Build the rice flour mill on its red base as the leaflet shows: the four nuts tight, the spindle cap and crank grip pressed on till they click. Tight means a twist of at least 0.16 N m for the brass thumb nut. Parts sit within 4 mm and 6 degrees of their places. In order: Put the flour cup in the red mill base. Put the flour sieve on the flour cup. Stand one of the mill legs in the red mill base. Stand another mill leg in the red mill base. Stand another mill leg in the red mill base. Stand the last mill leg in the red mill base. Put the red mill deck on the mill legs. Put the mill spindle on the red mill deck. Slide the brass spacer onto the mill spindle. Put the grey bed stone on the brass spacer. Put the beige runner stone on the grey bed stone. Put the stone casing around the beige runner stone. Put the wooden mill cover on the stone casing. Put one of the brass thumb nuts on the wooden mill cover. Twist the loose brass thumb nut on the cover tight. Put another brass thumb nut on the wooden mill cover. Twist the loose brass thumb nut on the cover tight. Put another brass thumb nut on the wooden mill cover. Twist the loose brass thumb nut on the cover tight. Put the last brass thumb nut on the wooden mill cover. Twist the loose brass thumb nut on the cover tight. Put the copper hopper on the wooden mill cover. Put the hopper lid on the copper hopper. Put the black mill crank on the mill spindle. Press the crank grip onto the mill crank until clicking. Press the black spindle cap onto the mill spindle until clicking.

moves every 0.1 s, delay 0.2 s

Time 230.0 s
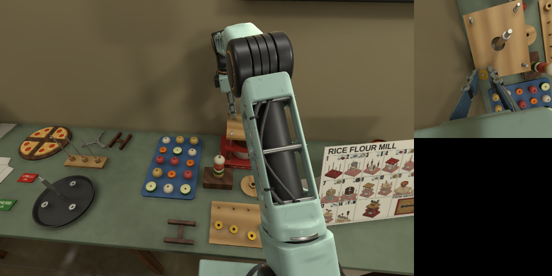C546 R529623408520598500502499400027e522534323 E504546

R501500500499450500500
R501500500499449500500
R500500500499449500500
R500500500499450500500
R499500500499449501500
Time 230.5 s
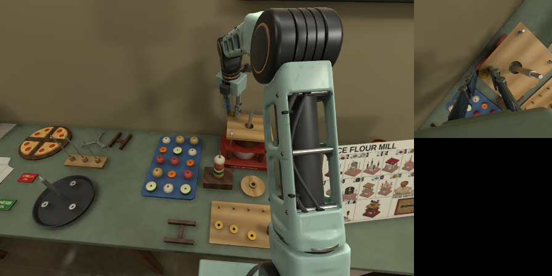C546 R529623408512598516583499445035e532525316 E504546

R499500500499448501500
R500500500500450500500
R500501500500450500500
R500501499499449500500
R500500500499452500485e526517511
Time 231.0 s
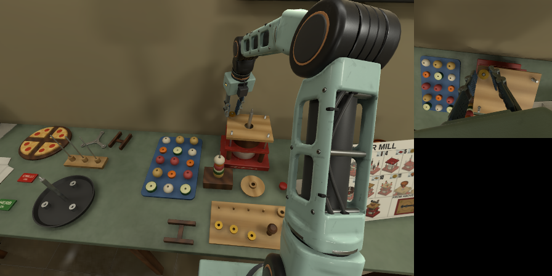C546 R529623408494598518593498537035e546524315 E504546

R499500500500468501500
R500501500500489501500
R500500500500517500500
R500500500500540500500
R500500500500550500500
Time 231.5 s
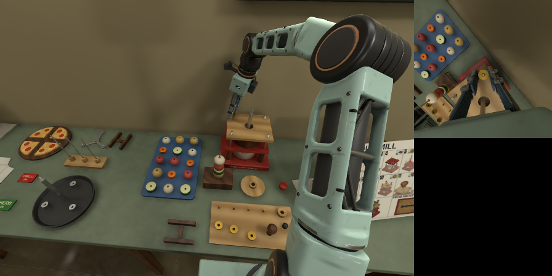C546 R529623408484598511550499587027e556530318 E504546

R500500500500552500492
R500500500500551500500
R500500500500552500500
R500500500500552500500
R500500499501552500500
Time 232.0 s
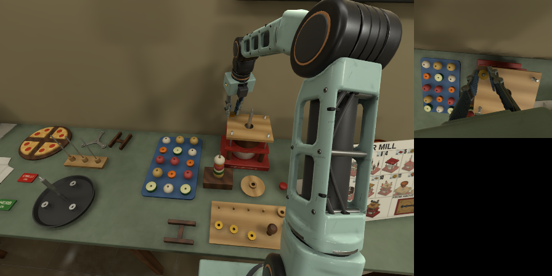C546 R529623408498598519599499517027e543524314 E504546

R500499499501552500500
R500499499500552500500
R500499499500552500500
R500499499501551500500
R500499499502552500500e488518514
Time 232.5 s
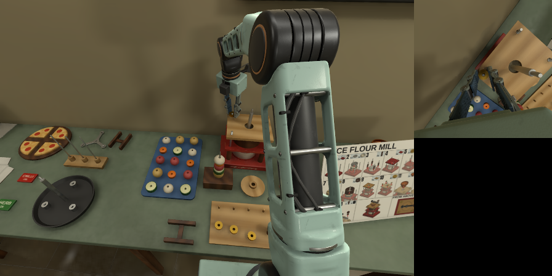C546 R530623408515598512567499426027e528527317 E504546

R500499499502548500500
R499499499502530500500
R499499500501510500500
hold
hold
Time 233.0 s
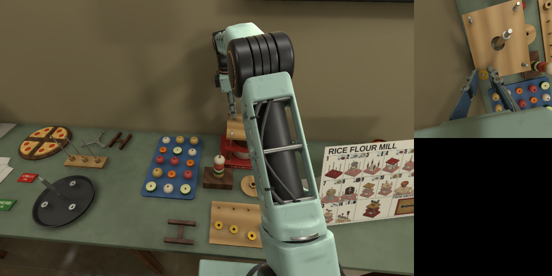C546 R530623408519598497490499400027e522536324 E504546

R499499500500479500514
R500499501500458500509
R501500500500450500500
R501501500499450500500
R500500501499450500500
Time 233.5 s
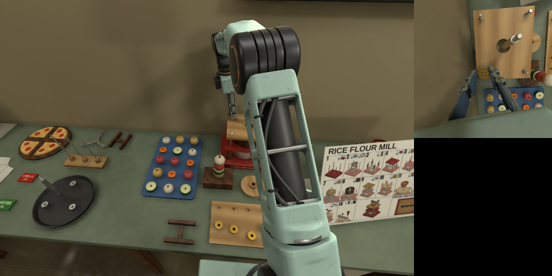C546 R529623408519598504520500402036e524532322 E504546

R499500501500450500500
R499500500500450500500
R500500500499450500500
R500500500499450500500
R500500500499450500500
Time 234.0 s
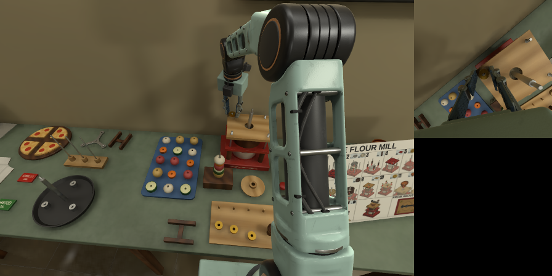C546 R529623408509598518592499460036e534524315 E504546

R499500499499450500500
R499500500499450501500
R500501500499450501500
R500501500500453500481
R500501500500468500500
